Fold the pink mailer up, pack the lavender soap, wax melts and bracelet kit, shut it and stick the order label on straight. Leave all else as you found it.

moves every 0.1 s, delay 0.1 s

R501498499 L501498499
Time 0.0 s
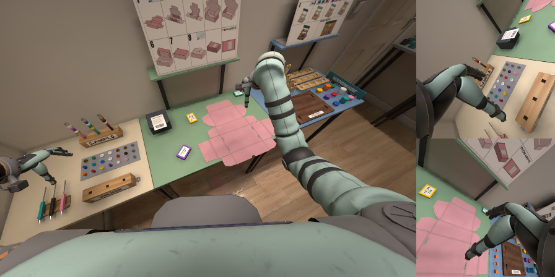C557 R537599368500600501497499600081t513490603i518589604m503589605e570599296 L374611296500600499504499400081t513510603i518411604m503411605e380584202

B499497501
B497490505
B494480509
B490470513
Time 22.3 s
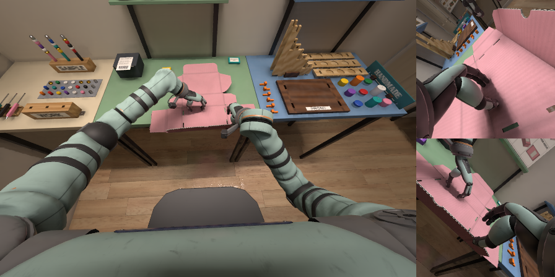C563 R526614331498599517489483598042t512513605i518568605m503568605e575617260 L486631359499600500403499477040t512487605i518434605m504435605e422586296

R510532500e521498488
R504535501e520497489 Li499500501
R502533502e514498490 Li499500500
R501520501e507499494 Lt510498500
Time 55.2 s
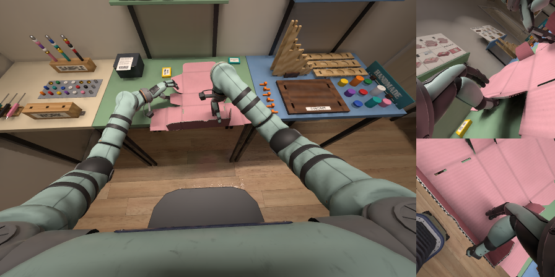C563 R509626342512583446482555581081t513494603i518589604m503588605e559595296 L459622377553572545445569453039t513487605i518435605m504435606e415603277

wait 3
Rm501527491 Lt501500500
hold
hold
Rm501528491
hold
Rt500500501
Rt501500500m500528490
hold
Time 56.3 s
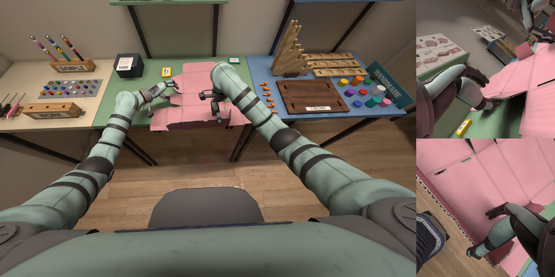C563 R509626342512583446482555581081t513493603i518589604m504588605e559595297 L459622377553572545445569453040t513487605i518435605m504435606e415603277

Rt500501500
hold
hold
hold
hold
hold
Rm501528490
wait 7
Rt499501500
Lt500500499
hold
hold
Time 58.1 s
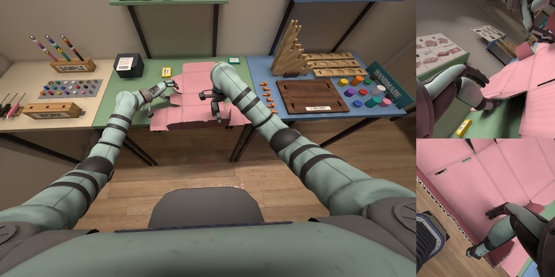C563 R509626342512583446482555581081t513493603i518589604m504588605e559595297 L459622377553572545445569453040t513487604i518435605m504435606e415603277

Lt500499500
Rm500528490 Lt500499501
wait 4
Lt501498500
hold
Rm501528491
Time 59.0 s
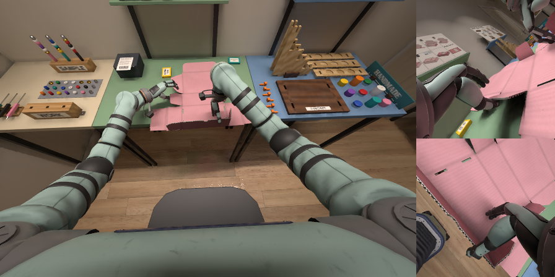C563 R509626342512583446482555581081t513493603i518589604m503588605e559595297 L459622377553572545445569453040t512487605i518435605m504435606e415603277

hold
Rt500501500
Rm501527491
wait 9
Rm500527492
hold
hold
hold
hold
hold
Rm501527491
hold
hold
Lt501499499
hold
hold
L507495500495503506500
L514492499491505512500t501500500
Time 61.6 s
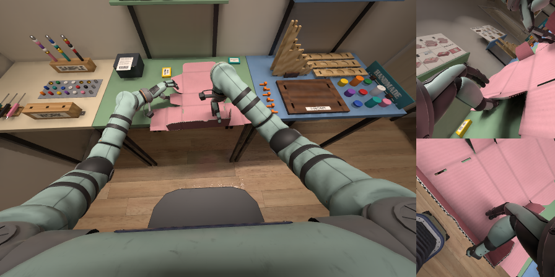C563 R509626342512583446482555581081t513494603i518589604m504588605e559595297 L460621376549578540439563452040t513487604i518435605m504435606e413602278

L517492498489505514500
L518492497489504514500t501499501
L519493497490504513500t501499501
L521495499490504513500
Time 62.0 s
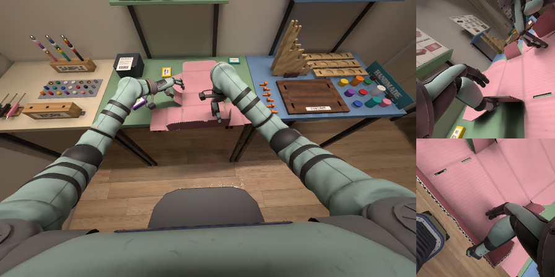C563 R509626342512583446482555581081t513494603i518589604m504588605e559595296 L467619375536590526427544448040t512488604i518435605m504435606e409593285

L522498502490503514500
L521500504491503513500
L520503505493502510500
L518506506494500508500
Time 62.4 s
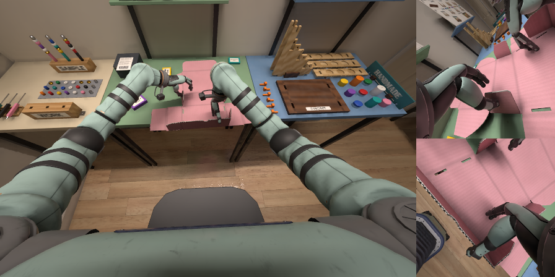C563 R509626342512583446482555581081t513494603i518589604m504588605e559595296 L475620375519597513418523447041t513488605i518435605m504435606e415585294

L516509507496500506500t501498500
L515512508498500504500
L513515508498500503500t501497500
Rm500527491 L510515507
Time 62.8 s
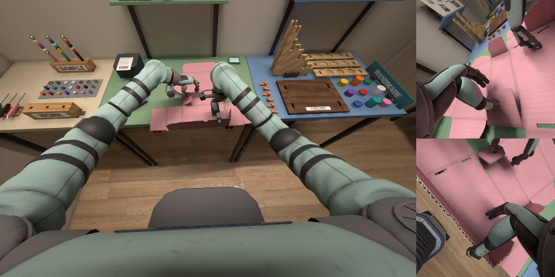C563 R509626342512583446482555581081t513494603i518589604m504588605e559595296 L482626378512599507417514447040t513487605i518435605m504435606e424582299

L506509504
L502500501500499501500
L500483498500497501500
L499468494500494500500t500499499
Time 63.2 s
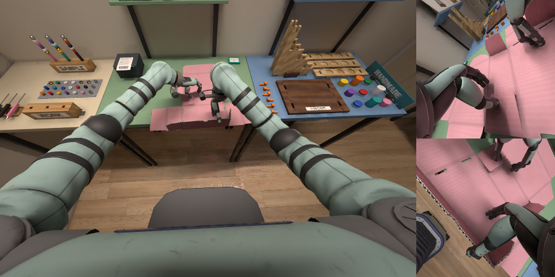C563 R509626342512583446482555581081t513494603i518589604m504588605e559595296 L482624378510599508418513445038t513486605i518435605m504435606e425582300

L495465485500490500500t500500499
L491470477500486500500t499501500
L489479473500483499500t499502500
L488486472499482499500
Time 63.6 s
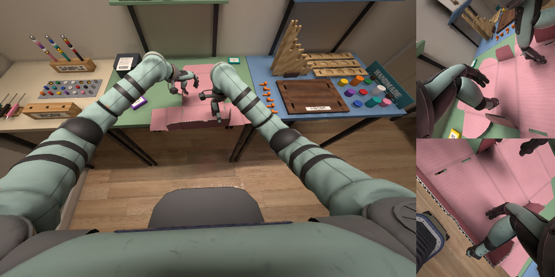C563 R509626342512583446482555581081t513494603i518589604m504588605e559595296 L479611369509599511431514429039t513486604i518435605m504435606e411581295

L487489471499482500500
Rm500527491 L486490471499481500500
L485490471499481500500
L486491471499482500500
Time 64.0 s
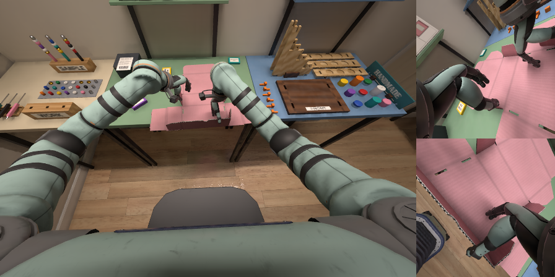C563 R509626342512583446482555581081t513494603i518589604m503588605e559595296 L472607356506599513454514412040t513487604i518435605m504435606e401584288

L488496471499482500500
L490502469499481501500
L493508466499481501500
L495512464499481500500
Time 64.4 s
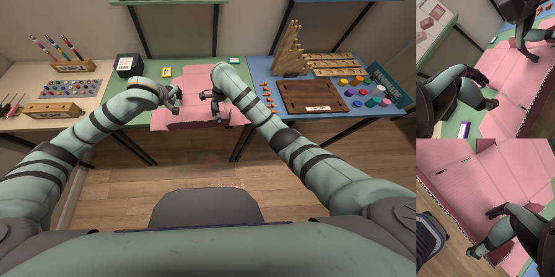C563 R509626342512583446482555581081t513494603i518589604m503588605e559595297 L468607342503599514480514403040t513487604i518435605m504435606e398589281

L495515463499481500500e505522483
L495518465499483501500
L496527478499489501500
L497537492499495501500
